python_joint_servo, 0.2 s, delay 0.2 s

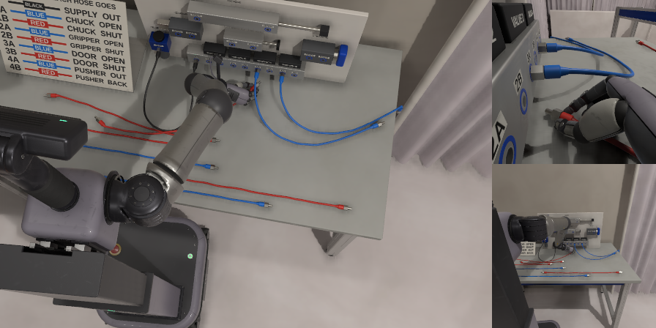R joints 87 29 37 73 59 82 27, 538 -358 790, 58 -47 -67, -59 -80 5, 3, tips 15 26 104, 13 48 106, 5 37 58, -9 34 52. Torso joints 783. Base. Camera -178 -425 2281, 30 4 -95, 9 -100 -2
arm.servo_j([1.522, 0.508, 0.640, 1.280, 1.029, 1.430, 0.464])
arm.gripper.move(0.003)
arm.move_thumb(0.015, 0.026, 0.104)
arm.move_index(0.013, 0.048, 0.106)
arm.move_middle(0.005, 0.037, 0.058)
arm.move_ring(-0.009, 0.034, 0.052)
torso.move(0.783)
base.move(0.000, 0.000, 0.000)

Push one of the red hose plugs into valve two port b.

arm.servo_j([1.541, 0.517, 0.637, 1.306, 1.027, 1.438, 0.465])
arm.gripper.move(0.000)
arm.move_thumb(0.014, 0.037, 0.102)
arm.move_index(0.015, 0.037, 0.102)
arm.move_middle(0.005, 0.037, 0.054)
arm.move_ring(-0.009, 0.035, 0.049)
